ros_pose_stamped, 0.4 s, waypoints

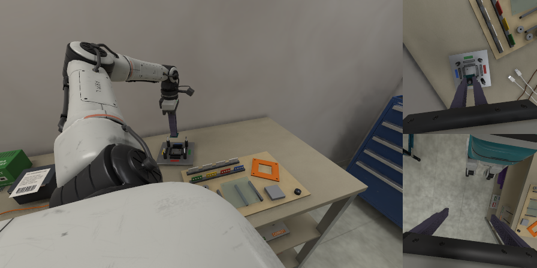R 371 -104 1205, 0 0 -100, 0 100 0, 128. L 209 744 978, 0 0 -100, -36 -93 0, 17. Base. Head 70 33. Camera 101 84 1393, 29 79 -54, 94 -34 0
right_pose: {position: {x: 0.3713, y: -0.1038, z: 1.2055}, orientation: {x: 0.000, y: 1.000, z: 0.001, w: 0.000}}
right_gripper: {position: 0.1280}
left_pose: {position: {x: 0.2087, y: 0.7443, z: 0.9775}, orientation: {x: -0.983, y: 0.186, z: 0.001, w: 0.001}}
left_gripper: {position: 0.0165}
base: {forward: 0.0000, left: 0.0000, turn_left: 0.000}
head: {pan: 1.220, tilt: 0.574}

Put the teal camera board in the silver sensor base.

right_pose: {position: {x: 0.3712, y: -0.1039, z: 1.2055}, orientation: {x: 0.000, y: 1.000, z: 0.001, w: 0.000}}
left_pose: {position: {x: 0.2120, y: 0.7401, z: 0.9465}, orientation: {x: -0.985, y: 0.175, z: 0.001, w: 0.001}}
left_gripper: {position: 0.0000}
base: {forward: 0.0003, left: 0.0000, turn_left: 0.000}
head: {pan: 1.219, tilt: 0.575}
